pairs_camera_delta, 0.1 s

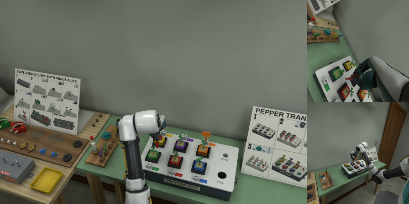R 13 138 1046, 28 71 64, -10 -65 76, 0, tips 14 40 124, 24 52 125, 6 53 125, -10 43 56, -22 42 51. Base. Camera 997, -6 -78 -63

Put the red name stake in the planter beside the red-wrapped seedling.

position x=+3 y=+1 z=+0 rotation rx=-0.1 ry=+0.6 rz=+0.5 thumb thumb_x=+1 thumb_y=+12 thumb_z=-4 index index_x=-2 index_y=-7 index_z=-3 middle middle_x=+0 middle_y=-6 middle_z=-3 ring ring_x=+0 ring_y=+0 ring_z=+0 little little_x=+1 little_y=+0 little_z=+0 | base forward=+0 left=+0 turn_left=+0.0
